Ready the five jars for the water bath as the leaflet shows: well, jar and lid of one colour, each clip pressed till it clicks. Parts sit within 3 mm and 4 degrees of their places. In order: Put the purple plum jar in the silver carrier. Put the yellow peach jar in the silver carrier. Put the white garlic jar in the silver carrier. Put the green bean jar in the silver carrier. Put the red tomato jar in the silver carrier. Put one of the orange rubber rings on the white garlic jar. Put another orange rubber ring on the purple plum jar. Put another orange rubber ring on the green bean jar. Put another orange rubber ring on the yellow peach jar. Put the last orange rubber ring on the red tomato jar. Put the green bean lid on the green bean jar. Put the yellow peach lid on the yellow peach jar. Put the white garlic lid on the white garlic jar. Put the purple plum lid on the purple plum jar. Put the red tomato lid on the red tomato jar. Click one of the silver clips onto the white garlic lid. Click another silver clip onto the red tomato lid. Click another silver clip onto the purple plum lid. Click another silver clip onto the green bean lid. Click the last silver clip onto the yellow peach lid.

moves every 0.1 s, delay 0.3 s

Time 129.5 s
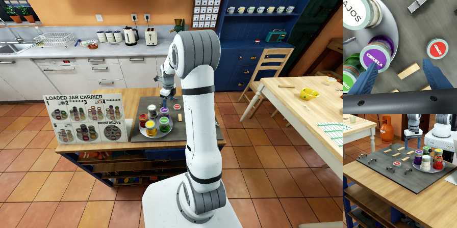C547 R494638406499600500549500587075e511529328

R521522527
R518527523
R513528516
R507524509
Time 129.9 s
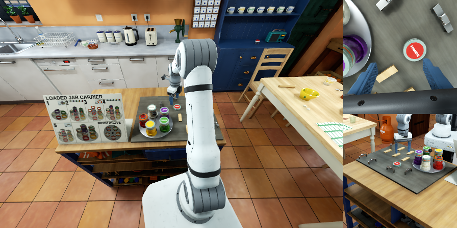C547 R504644419499600500549500587075e514536339

R503515503
hold
R500501499
hold
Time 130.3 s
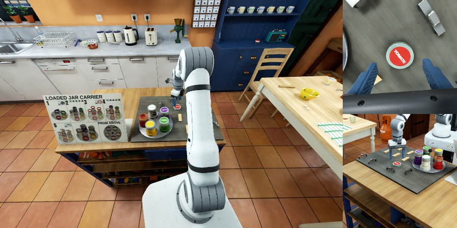C547 R509655425500600500549500587075e516544348

hold
R500508500
R499517500
R499522500
R500521500
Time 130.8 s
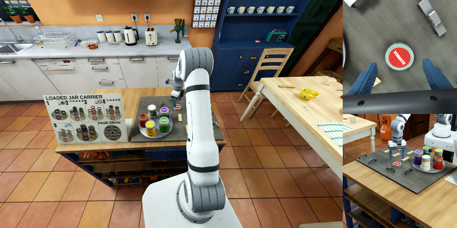C547 R509655425500600500549500587075e516545348

R500516499
R500511499
R500506500
hold
